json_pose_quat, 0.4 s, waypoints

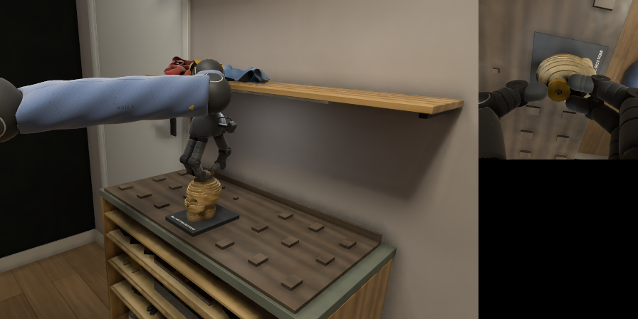R 917 -446 140, 1 0 -100, -99 15 -1, 23, tips 0 -25 160, 15 21 161, -15 21 160. Base. Camera 192 -950 441, 84 47 -28, 50 -86 4
{"arm": {"position": [0.917, -0.446, 0.140], "rotation": [0.007, -0.653, 0.757, -0.003], "gripper": 0.023, "thumb": [0.000, -0.025, 0.160], "index": [0.015, 0.021, 0.161], "middle": [-0.015, 0.021, 0.160]}, "base": [0.000, 0.000, 0.000]}

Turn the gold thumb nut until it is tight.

{"arm": {"position": [0.916, -0.446, 0.139], "rotation": [0.010, -0.349, 0.937, -0.001], "gripper": 0.020, "thumb": [0.000, -0.026, 0.158], "index": [0.015, 0.019, 0.160], "middle": [-0.015, 0.014, 0.160]}}
